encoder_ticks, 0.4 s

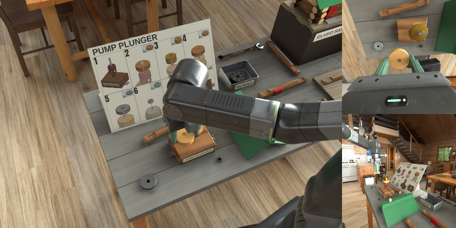R joints -35 14 84 0 81 44, 429 181 198, 0 0 -100, -16 -99 0, 56. Torso joints 355. Base. Camera 42 487 952, 50 -33 -80, -55 -83 1
1649,2209,3008,2050,2973,2552,56,355,0,0,2048

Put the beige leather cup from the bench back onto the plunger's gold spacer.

1773,2233,2961,2047,2998,2429,41,355,0,0,2048
